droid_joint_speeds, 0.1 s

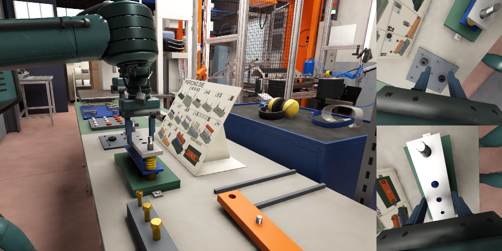R joints 98 14 -103 91 -82 79 -14, 446 -2 112, 0 0 -100, -100 1 0, 56. L joints 106 49 -107 99 100 -84 -28, 475 245 157, 0 0 -100, -97 -25 0, 40. Torso joints 420. Base. Camera 258 -681 337, 44 86 -25, 89 -45 1

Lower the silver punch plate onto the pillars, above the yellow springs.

[-0.01, 0.01, -0.01, 0.03, -0.04, -0.04, 0.03, 0.39, 0.00, 0.00, 0.00, -0.01, 0.00, 0.00, 0.00, 0.64, 0.000, 0.000, 0.000, 0.00]
